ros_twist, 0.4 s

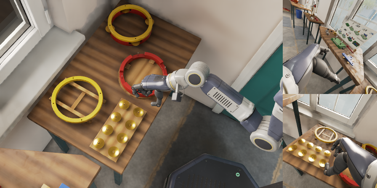R 459 -228 130, 16 34 -93, 98 -19 10, 31, tips 15 15 111, 16 78 110, 6 43 73, -10 41 65, -21 40 59. L 385 234 313, 78 -38 -50, -46 -89 -5, 96, tips 15 12 123, 21 -106 124, 4 -106 125, -13 -107 122, -28 -104 102. Base. Camera 425 204 1122, 5 -42 -91, -96 -26 7

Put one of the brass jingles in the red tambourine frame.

right_twist: {linear: {x: 0.030, y: 0.014, z: -0.140}, angular: {x: -0.54, y: 0.16, z: 0.33}}
right_gripper: {position: 0.027}
right_thumb: {thumb_x: 0.000, thumb_y: -0.002, thumb_z: -0.002}
right_index: {index_x: 0.000, index_y: 0.001, index_z: -0.002}
right_middle: {middle_x: 0.000, middle_y: 0.000, middle_z: -0.005}
right_ring: {ring_x: 0.000, ring_y: -0.001, ring_z: -0.004}
right_little: {little_x: 0.002, little_y: 0.000, little_z: -0.004}
left_twist: {linear: {x: 0.000, y: 0.000, z: 0.000}, angular: {x: 0.00, y: 0.00, z: 0.00}}
left_gripper: {position: 0.096}
left_thumb: {thumb_x: 0.000, thumb_y: 0.000, thumb_z: 0.000}
left_index: {index_x: 0.000, index_y: 0.000, index_z: 0.000}
left_middle: {middle_x: 0.000, middle_y: 0.000, middle_z: 0.000}
left_ring: {ring_x: 0.000, ring_y: 0.000, ring_z: 0.000}
left_little: {little_x: 0.000, little_y: 0.000, little_z: 0.000}
cmd_vel: {linear: {x: 0.000, y: 0.000}, angular: {z: 0.000}}
